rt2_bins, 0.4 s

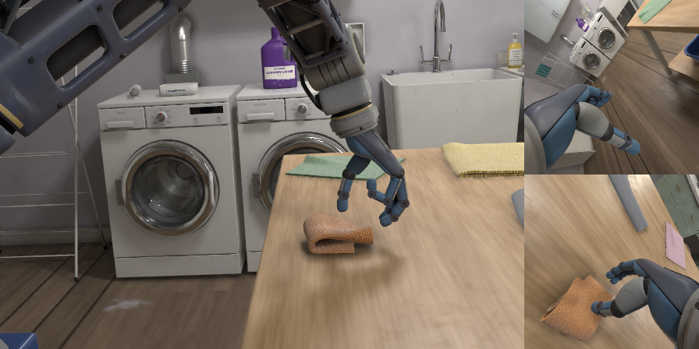R 646 -538 50, -1 33 -94, 2 -94 -33, 46, tips 13 10 105, 20 69 105, 5 68 106, -9 34 56. L 641 -41 215, 0 0 -100, -100 0 0, 81, tips 13 10 103, 18 -89 104, 3 -89 105, -11 -90 102. Camera -290 -481 318, 97 9 -22, 7 -100 -6

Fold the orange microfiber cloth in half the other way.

0 128 121 131 147 129 128 108 128 128 128 128 128 128 128 128 128 128 128 128 128 128 128 128 128 128 0 128 128 128 128 128 128 128 128 128 128 128 128
